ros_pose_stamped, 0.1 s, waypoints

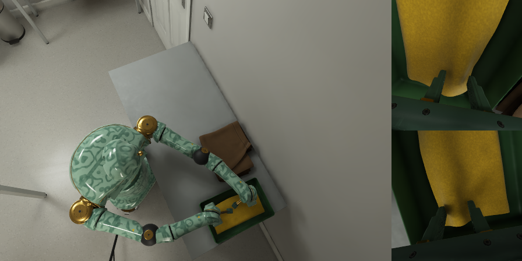R 665 80 828, 17 15 -97, 83 -55 6, 40. L 773 255 830, 21 15 -97, -82 57 -9, 40. Base. Camera 506 -29 2224, -12 31 -94, 85 53 6
right_pose: {position: {x: 0.6648, y: 0.0805, z: 0.8280}, orientation: {x: -0.875, y: -0.471, z: -0.109, w: 0.026}}
right_gripper: {position: 0.0405}
left_pose: {position: {x: 0.7727, y: 0.2552, z: 0.8296}, orientation: {x: -0.464, y: 0.876, z: 0.018, w: 0.129}}
left_gripper: {position: 0.0398}
base: {forward: 0.0000, left: 0.0000, turn_left: 0.000}

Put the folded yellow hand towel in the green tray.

right_pose: {position: {x: 0.6609, y: 0.0828, z: 0.8280}, orientation: {x: -0.875, y: -0.472, z: -0.108, w: 0.027}}
right_gripper: {position: 0.0505}
left_pose: {position: {x: 0.7689, y: 0.2575, z: 0.8296}, orientation: {x: -0.465, y: 0.876, z: 0.015, w: 0.130}}
left_gripper: {position: 0.0498}
base: {forward: 0.0002, left: 0.0000, turn_left: -0.001}
